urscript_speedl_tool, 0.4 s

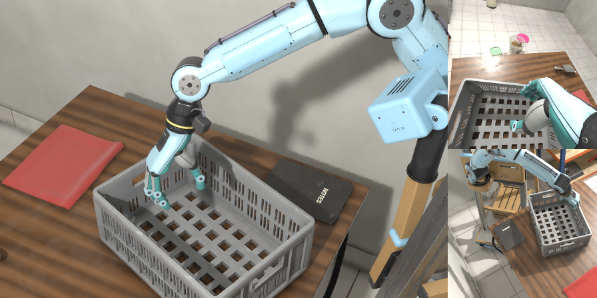R -67 939 899, 36 92 -13, -88 30 -37, 62, tips 15 10 125, 21 86 126, 4 87 125, -12 86 121, -27 88 109. Camera 1935, 1 67 74, 100 -2 0

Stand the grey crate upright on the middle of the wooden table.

speedl(in_tool([0.006, 0.138, 0.037, 0.30, -0.12, -0.59]), a=5)
rq_move(109)
set_thumb([-0.001, -0.015, 0.001])
set_index([0.000, -0.004, 0.000])
set_middle([0.000, -0.012, 0.000])
set_ring([0.000, -0.005, 0.000])
set_little([0.000, -0.005, 0.000])
